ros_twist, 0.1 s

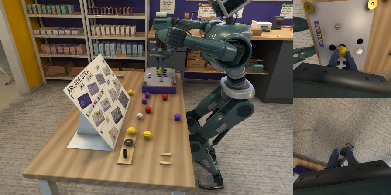R 310 -410 122, 0 0 -100, -79 -61 0, 25. L 407 26 114, 0 0 -100, 96 -27 0, 24. Base. Camera 378 1232 572, 8 -87 -49, -100 -10 0

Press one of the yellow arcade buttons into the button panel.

right_twist: {linear: {x: 0.000, y: 0.000, z: 0.000}, angular: {x: 0.00, y: 0.00, z: 0.00}}
right_gripper: {position: 0.025}
left_twist: {linear: {x: -0.002, y: -0.010, z: -0.019}, angular: {x: 0.00, y: 0.00, z: 0.00}}
left_gripper: {position: 0.000}
cmd_vel: {linear: {x: 0.000, y: 0.000}, angular: {z: 0.00}}
